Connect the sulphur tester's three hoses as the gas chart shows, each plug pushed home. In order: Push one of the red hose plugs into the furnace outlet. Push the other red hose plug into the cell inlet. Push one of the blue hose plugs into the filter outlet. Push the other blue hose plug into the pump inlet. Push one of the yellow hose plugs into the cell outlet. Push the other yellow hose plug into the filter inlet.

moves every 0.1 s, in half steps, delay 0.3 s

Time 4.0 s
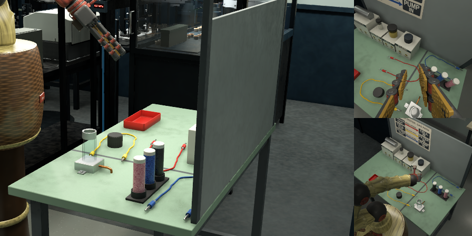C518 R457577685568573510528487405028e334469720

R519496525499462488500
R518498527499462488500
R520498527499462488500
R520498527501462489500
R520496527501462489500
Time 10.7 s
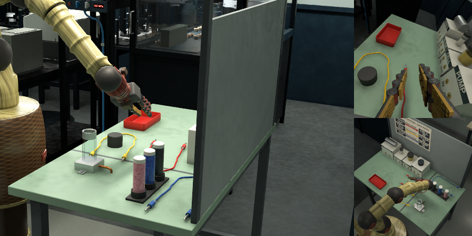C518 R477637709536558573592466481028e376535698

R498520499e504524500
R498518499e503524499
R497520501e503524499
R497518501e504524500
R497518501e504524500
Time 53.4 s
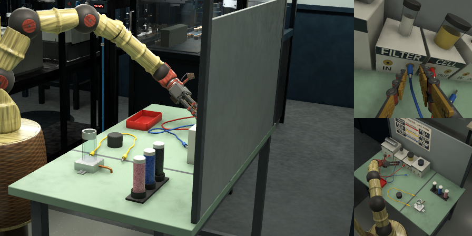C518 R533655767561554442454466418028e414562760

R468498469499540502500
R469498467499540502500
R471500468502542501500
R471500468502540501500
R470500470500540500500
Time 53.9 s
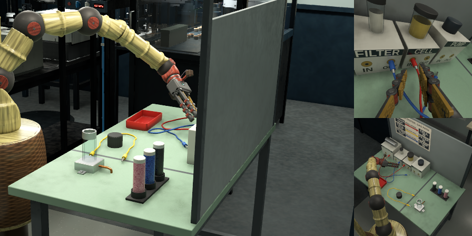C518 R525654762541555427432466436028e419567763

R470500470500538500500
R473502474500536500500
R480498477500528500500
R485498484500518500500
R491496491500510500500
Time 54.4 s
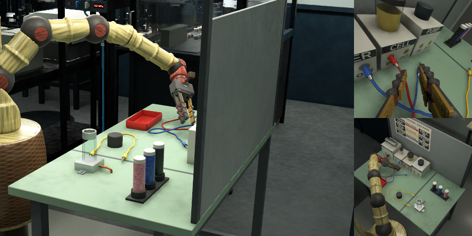C518 R518655755512556418413466464028e426574763

hold
hold
hold
hold
R501506485
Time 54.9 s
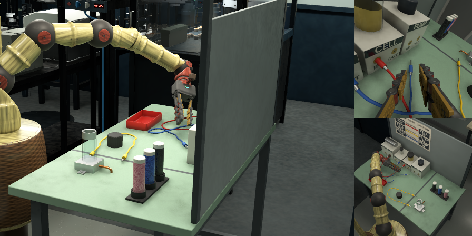C518 R516656753504556417410466472028e428576763

R503518470
R505538453
R506548445500502500500
R500554449
R497548461
R492534479
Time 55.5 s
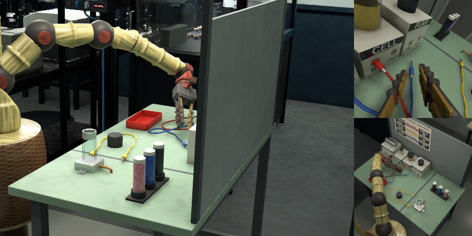C518 R517661747504556417410466473028e430578760

R493520488
hold
R495504496
hold
R495504496502500501472
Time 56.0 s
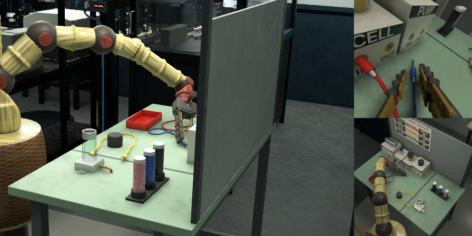C518 R517671740504556417410466473028e431581758

Re504524502
hold
hold
hold
hold
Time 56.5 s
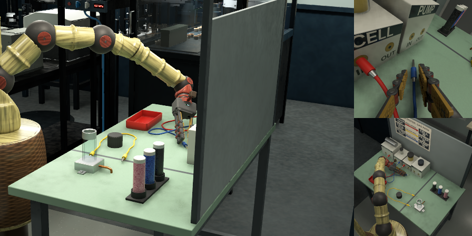C518 R517671740504556418410467473021e430581757

hold
hold
hold
hold
R496490494500494500500
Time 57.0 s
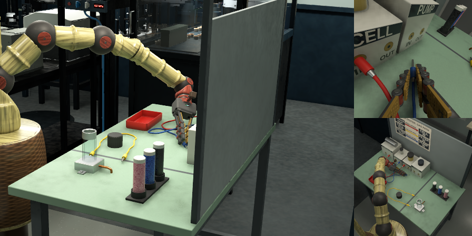C518 R517671740503556417410466473013e431581757

R494478488500486500500
R489464481500476500500
R486456478501468498500
R483462474501464498500
R484470473500462500500
R486480473499462502500
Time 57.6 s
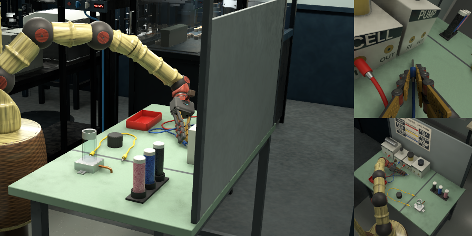C518 R515666737516556419415466460013e424570755

R486484473500462500500
R484486473500462500500
R484486473500460500500
R486488473500460500500
R488490474500462500500
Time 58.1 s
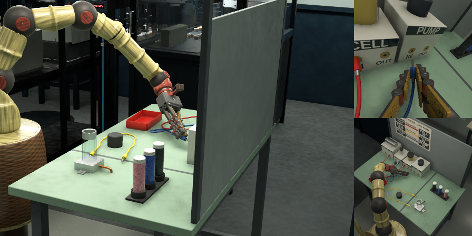C518 R512662730542555428433466434013e410554747

R491494473500464500500
R493496477500468500500
R496498480500476500500
R499498488500482500500
hold
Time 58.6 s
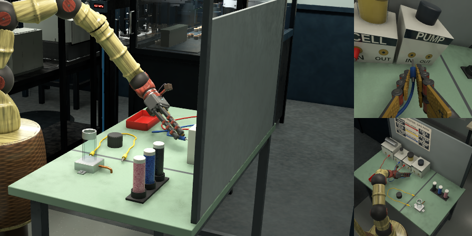C518 R510660724563555445458465416013e399546737

hold
hold
hold
R499496497
hold
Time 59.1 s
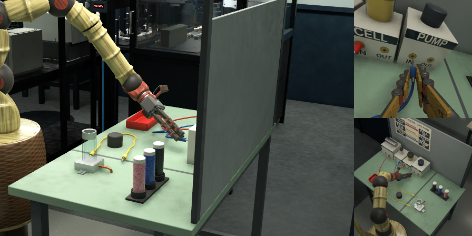C518 R510660723567555450464465413013e397545734

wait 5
R501498498
R504498495
R507496495
R507496495
R507496495
R508496493
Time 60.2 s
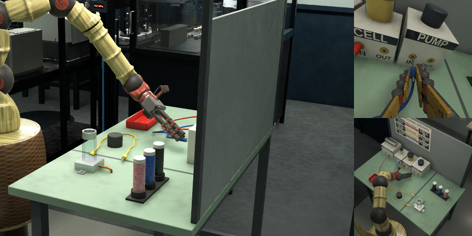C518 R511660722567555450464465413013e397545734

R510496494
R510496494
R510496494
R508496493
R508496493
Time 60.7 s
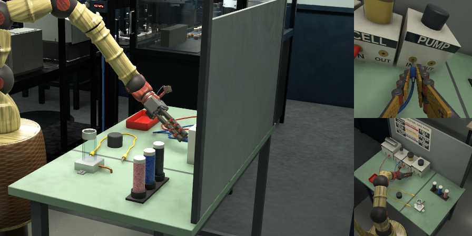C518 R514661721567555450464465413013e399546734

R507496495
R510496494
R512496493501498498500
R515496492
R512496493
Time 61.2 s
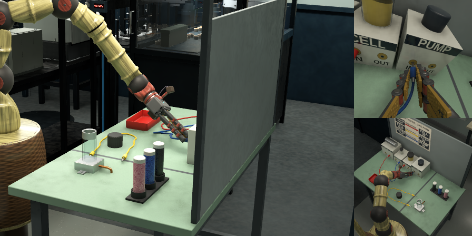C518 R516660720567555450465465413013e401546733

R512494494499500497500
R517492493
R520492492
R522492491500498496500
R525492490
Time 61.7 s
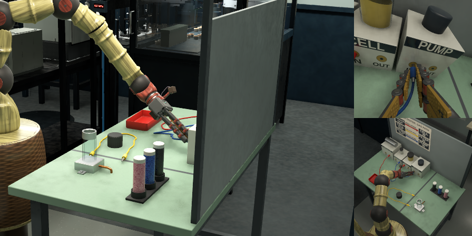C518 R518661720567555450465465413013e402547733

R520492490
R518492491
R520492492
R520492490
hold
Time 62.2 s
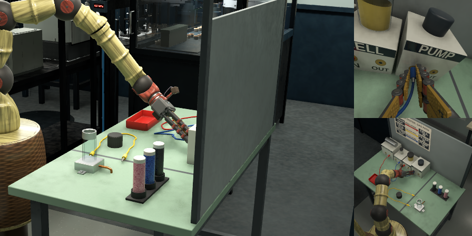C518 R520660719568555451465465413013e403548732

R515494492
R510494494
R509494495
hold
hold
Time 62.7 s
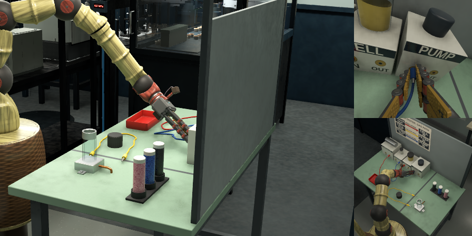C518 R521660718568555451465466413013e404548732

R502494496
R494494499499500497515
R493494501
hold
R494494499
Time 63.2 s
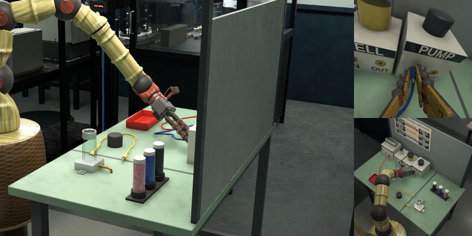C518 R521660718568555451465466413013e403547732

hold
hold
hold
hold
hold
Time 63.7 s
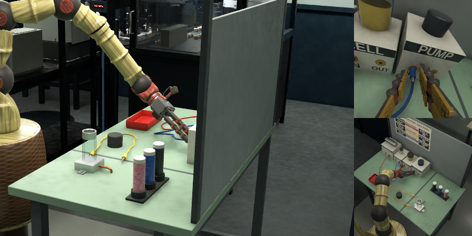C518 R520660719568554451465465413028e402547733

hold
R483484503500506500500
R471472506500514500500
R456464508500524500500
R446470505502532501500
R444482502501538503500
R445490498501540503500
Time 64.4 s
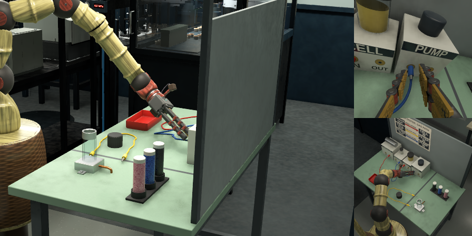C518 R515656720564554445457466416028e400544735

R449496496501540503500
R448498493501540503500
R449500491501542503500
R448502493502542501500
R450502494502542501500
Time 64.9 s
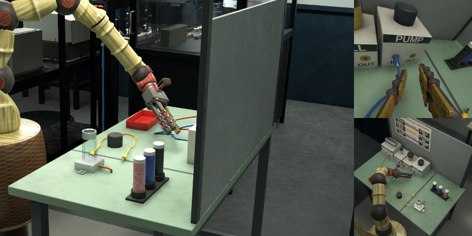C518 R502654720542556429433466434028e401544740

R448502493501540503500
R450500494501540503500
R450502494502540501500
R450502494502542501500
R450502494502542501500
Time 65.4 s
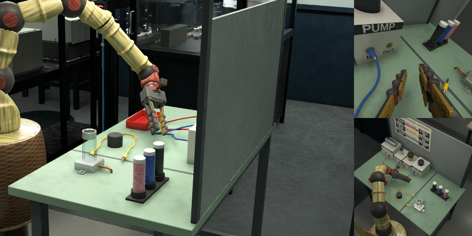C518 R488655719512558419414466463028e406547743

R450500494502542501500
R450502494502540501500
R452500495502538501500
R456500495502536501500
R464498496500530500500
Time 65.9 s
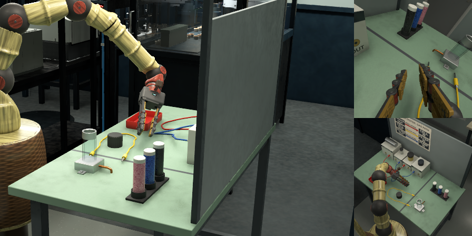C518 R476657718484559421406466494028e411549743

R475500497500520500500
R486498498500510500500
hold
hold
hold
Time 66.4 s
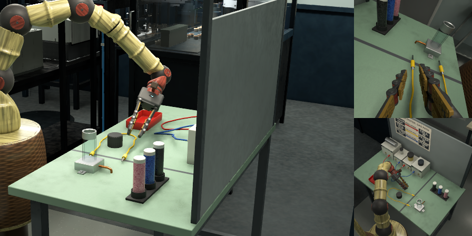C518 R470657718470560425406466511028e413550741

hold
Re500522500
Re500522500
hold
R496502489
R493510477
R488522455
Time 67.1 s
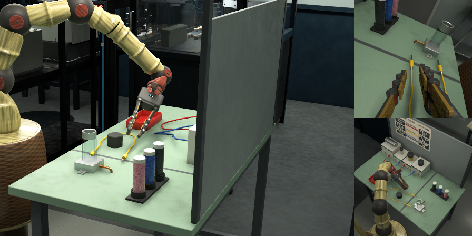C518 R470657717469559425407466511028e412552741

R483534434
R477546432
R478548445
R481542466
R486530482
